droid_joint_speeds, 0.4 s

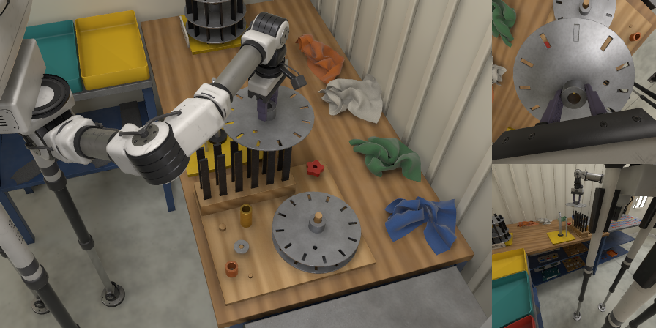R joints 45 112 -81 98 -67 95 89, 728 71 1129, 1 0 -100, -54 -84 0, 40. Torso joints 687. Base. Camera 616 -812 1987, 4 64 -77, 100 -7 0

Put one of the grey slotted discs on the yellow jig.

[-0.31, -0.04, 0.12, 0.30, 0.01, 0.00, 0.62, 0.72, -0.002, 0.000, 0.000, 0.000]
